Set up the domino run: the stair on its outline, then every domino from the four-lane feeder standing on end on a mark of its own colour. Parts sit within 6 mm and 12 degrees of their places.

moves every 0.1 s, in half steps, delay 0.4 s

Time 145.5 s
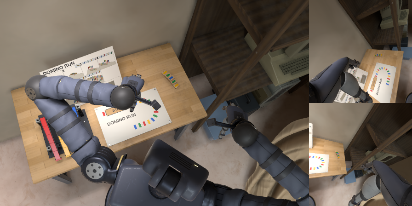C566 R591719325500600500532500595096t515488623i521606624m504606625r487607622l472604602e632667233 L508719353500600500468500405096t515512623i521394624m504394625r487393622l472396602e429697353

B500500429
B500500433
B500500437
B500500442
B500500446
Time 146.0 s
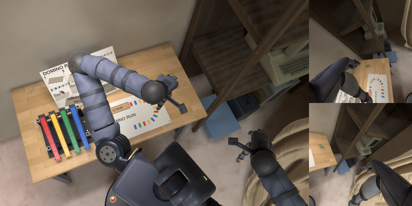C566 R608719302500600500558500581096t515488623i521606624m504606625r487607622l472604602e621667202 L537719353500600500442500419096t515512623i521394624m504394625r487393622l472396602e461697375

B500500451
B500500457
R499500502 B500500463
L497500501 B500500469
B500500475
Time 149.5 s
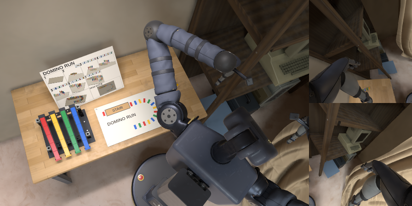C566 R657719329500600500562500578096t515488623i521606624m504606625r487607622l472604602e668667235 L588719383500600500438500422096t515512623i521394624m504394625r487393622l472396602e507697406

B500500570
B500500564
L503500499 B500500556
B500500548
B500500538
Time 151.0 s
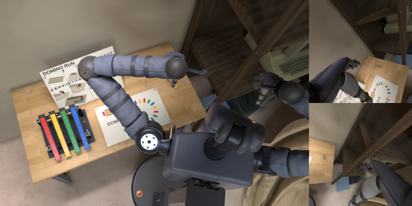C566 R628719366500600500517500599096t515488623i521606624m504606625r487607622l472604602e682667285 L541719381500600500483500401096t515512623i521394624m504394625r487393622l472396602e461697366

Li497500500m500534493r500524499l501512505
Li495500500m501555471r501558481l504543504
Li495500500m502548457r502559455l507562480
Lm502526462r503537450l505549456
Lr501510468l503521458
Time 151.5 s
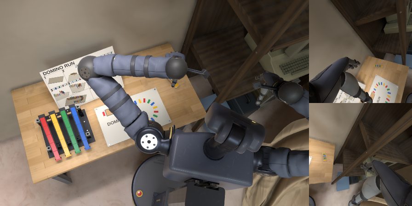C566 R627719366500600500517500598096t515488623i521606624m504606625r487607622l472604602e682667285 L541719381500600500483500402096t515512623i521394624m504396625r488394622l472396602e461697366

Lm500502493r501501490
Lm500500495r500500498l501500495
Lm500500496r500500498l501500498
Lr500499496l500499497
Ll500499497
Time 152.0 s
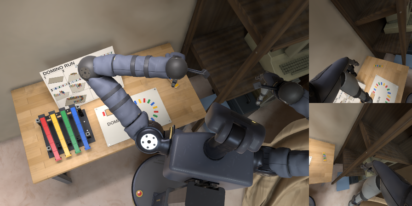C566 R627719366500600500517500598096t515488623i521606624m504606625r487607622l472604602e681667285 L541719381500600500483500402072t515512623i515395624m506456579r490460571l478462565e461697366

Lr500500498
Lt500499500i500502501r500500499
L502510505500504500500t500491502i500515502
L503524512500508500500t500488501i500517501
L505542522500512500500t500485501i500513500
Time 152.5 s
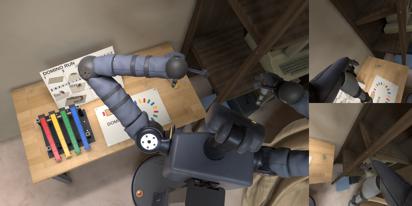C566 R627719366500600500517500598096t515488623i521606624m504606625r487607622l472604602e682667285 L541719381500600500483500402072t515512623i515395624m506456574r490460567l479461560e461697366

L507558532500514500500t500489500i500503500
L509576542500514500500t500496500i500506500
L512590550500512500500t500484500i501521499m500500497r500500498l500500498
L513598555501512498500t500495500i500504500m500500499r500500499l500500499
L514602558501514498500t501481498i501513499m500500498r500500498l500500498e493552505
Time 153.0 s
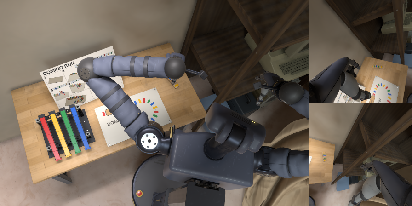C566 R627719366500600500517500598096t515488623i521606624m504606625r487607622l472604602e682667285 L542728386500600500475500403047t515496625i515412625m506456574r490460566l479461560e459703367

L514604560501514498500t500505499i500490500m500500502r500500501l500500501e497548505
L514602562503512499500
L514602562503512499500i499489500
L515604565501514498500
L515604565500514500500
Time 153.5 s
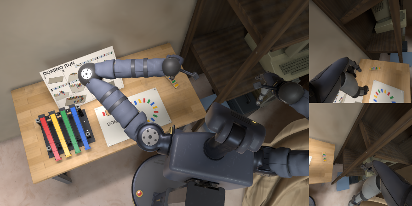C566 R627719366500600500517500598096t515488623i521606624m504606625r487607622l472604602e682667285 L546754401500600499463499407025t516481624i516426625m506456573r490460565l479461558e457717370

L514602564502512501500e519538520
Re500500500 L515602565503512499500e522536519
L515600565503512499500e527540522
L516602563501512498500e530544521
L516604563501512498500e537544524
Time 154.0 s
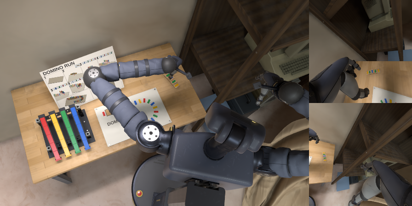C566 R627719366500600500517500598096t515488623i521606624m504606625r487607622l472604602e681668285 L550782418499600499451499413041t515491624i515415625m506456574r490460566l478461559e460730375

L515604565503514499500e542544524
L514604564503514499500e548544525
L514604560501512498500e554540526
L514604558501512498500
L514602553503512499500
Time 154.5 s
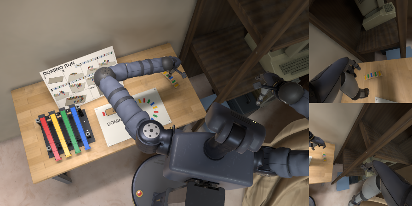C566 R627719366500600500517500598096t515488623i521606624m504606625r487607622l472604602e681667285 L554810435499600499441499420041t515492624i515415625m506456574r490460566l478461559e470741381

L511596547503512499500
L508584535503512499500
L506570525503512499500
L504552515502512501500
L502536510500512500500
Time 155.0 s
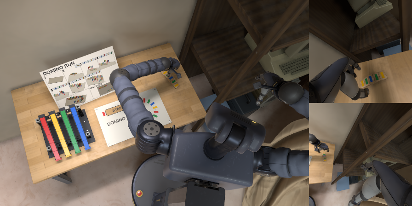C566 R627719366500600500517500598096t515488623i521606624m504606625r487607622l472604602e681667285 L558838449500600499431499427041t515492624i515415625m506456574r490460566l478461559e486754387

L500520504501510498500
L499508502
hold
hold
L501502498
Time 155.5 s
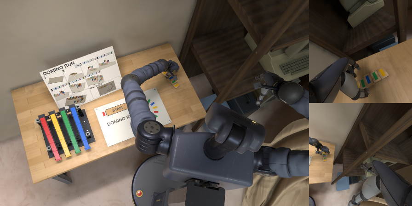C566 R627719366500600500517500598096t515488623i521606624m504606625r487607622l472604602e681667285 L559851453500600499424499435041t515492624i515415625m506456574r490460566l478461559e495763387

L503518499
L503536499
L503540499
L503538499
L503530499
L501520498
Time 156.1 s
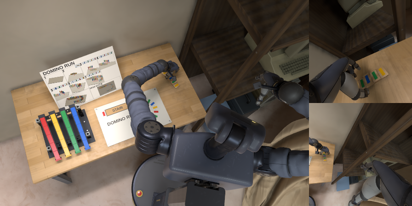C566 R627719366500600500517500598096t515488623i521606624m504606625r487607622l472604602e681667285 L559854453500600500423500436041t515492624i515415625m506456574r490460566l478461559e498767385

L500510500
hold
hold
hold
Lt500493500i500506500
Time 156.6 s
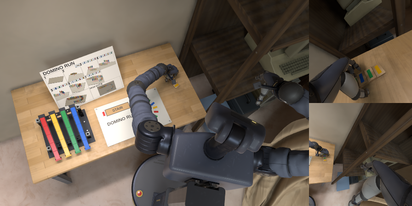C566 R628719366500600500517500598096t515488623i521606624m504606625r487607622l472604602e681667285 L559862453500600500423500436041t515492624i515415625m506456574r490460566l478461559e503772383

hold
Li500505500
Lt500496500i500505500
Li500505500
Lt500497500i500505500
Lt500497500i500505500
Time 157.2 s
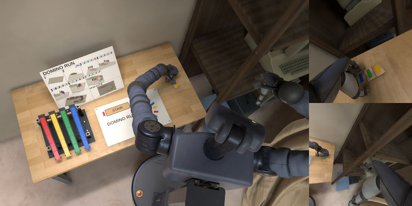C566 R627719366500600500517500598096t515488623i521606624m504606625r487607622l472604602e681667285 L560863453500600500423500436032t515485624i515420625m506456574r490460566l478461559e503772383

Lt500497500i500505500
Lt500497500i500505500
Lt500497500i501500500
Lt500498500i500503499
Lt501492499i501509498m500500498r500500498l500500498
